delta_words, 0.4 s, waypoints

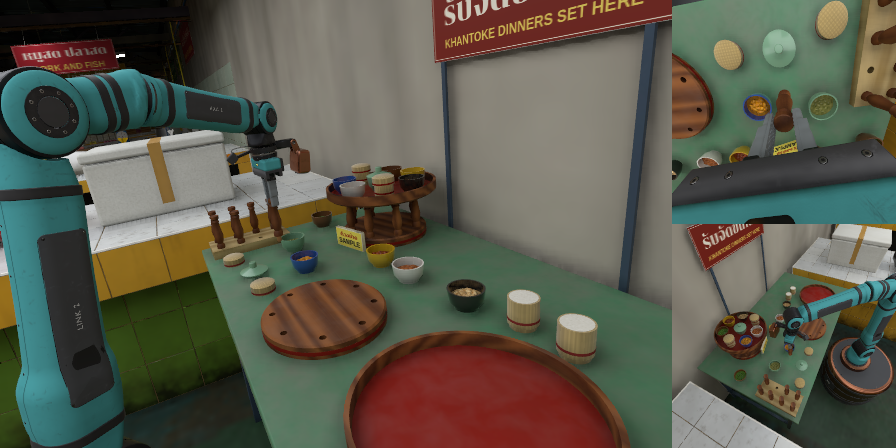R -214 268 1081, -1 100 0, -49 0 87, 25. Base. Camera 465, -4 31 95, 99 13 0

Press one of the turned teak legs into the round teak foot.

R right 76 up 1 near 147 tipaway 0 close 24 B500500500
